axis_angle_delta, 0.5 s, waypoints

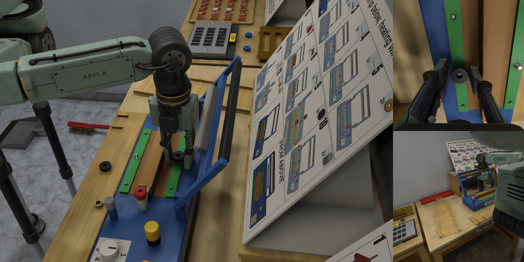R 648 -228 85, 0 0 -100, -99 12 0, 33. Base. Camera 793 -822 660, -13 76 -64, 99 14 -4

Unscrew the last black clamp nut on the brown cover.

position: 0.0 0.0 0.0; rotation: 0.18 -0.24 -0.95 0.3; gripper: 0.0
base: 0.0 0.0 0.0
